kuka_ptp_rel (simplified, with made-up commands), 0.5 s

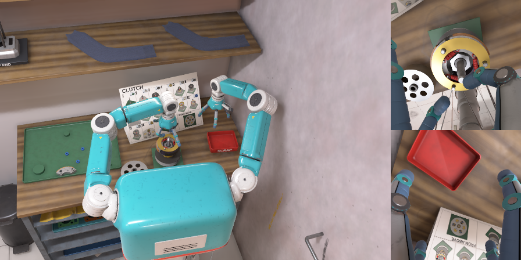R joints 122 53 -133 81 136 -63 -54, 539 -298 192, 0 1 -100, 19 98 1, 126, tips 0 -73 123, 72 0 123, 0 72 123, -72 0 123. L joints 99 17 -68 76 -85 97 19, 439 -42 208, 0 1 -100, 49 -87 0, 27, tips 0 20 111, 93 0 111, 0 -20 111, -90 0 114. Torso joints 412. Base. Camera -672 176 1555, 63 -20 -75, -21 -97 9

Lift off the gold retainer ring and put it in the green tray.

R: PTP_REL {A1 0.02, A2 0.06, A3 -0.01, A4 0.06, A5 -0.02, A6 0.03, A7 0.00}
L: PTP_REL {A1 0.46, A2 -1.15, A3 -0.01, A4 -1.02, A5 0.15, A6 0.10, A7 -0.28}
L: GRIP(26.6)
L: SET_index({index_x -1.4, index_y 0.0, index_z 1.2})
